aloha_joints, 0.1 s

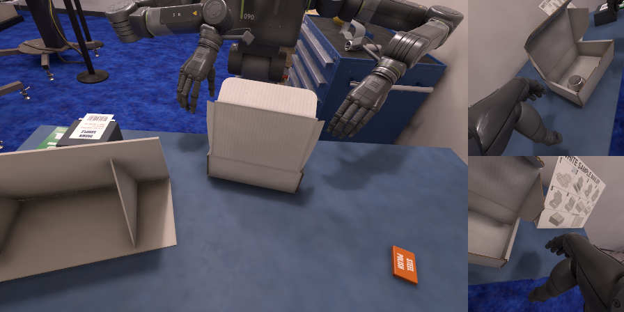R joints 72 32 -76 124 39 -108 94, 430 -96 132, 2 0 -100, 96 -28 2, 91, tips 15 -6 124, 21 100 126, 4 100 125, -13 99 122, -27 97 106. L joints 52 82 -55 118 85 -43 8, 431 292 143, 5 -19 -98, -88 46 -13, 83, tips 15 3 124, 21 -96 125, 4 -96 125, -13 -96 122, -28 -98 106. Torso joints 301. Base. Camera 1017 109 503, -72 -11 -69, -23 97 8
[0.915, 1.425, -0.962, 2.062, 1.490, -0.757, 0.145, 0.87, 0.015, 0.003, 0.124, 0.021, -0.096, 0.125, 0.004, -0.096, 0.125, -0.013, -0.096, 0.122, -0.028, -0.098, 0.106, 1.260, 0.556, -1.324, 2.157, 0.677, -1.880, 1.646, 0.95, 0.015, -0.006, 0.124, 0.021, 0.100, 0.126, 0.004, 0.100, 0.125, -0.013, 0.099, 0.122, -0.027, 0.097, 0.106, 0.301, 0.000, 0.000, 0.000]

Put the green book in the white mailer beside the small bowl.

[0.914, 1.424, -0.962, 2.061, 1.489, -0.756, 0.144, 0.87, 0.015, 0.002, 0.124, 0.021, -0.096, 0.125, 0.004, -0.096, 0.125, -0.013, -0.096, 0.122, -0.028, -0.098, 0.106, 1.388, 0.688, -1.456, 2.126, 0.777, -1.862, 1.844, 0.94, 0.015, -0.006, 0.124, 0.021, 0.100, 0.126, 0.004, 0.100, 0.125, -0.013, 0.100, 0.122, -0.028, 0.100, 0.104, 0.301, 0.000, 0.000, 0.000]
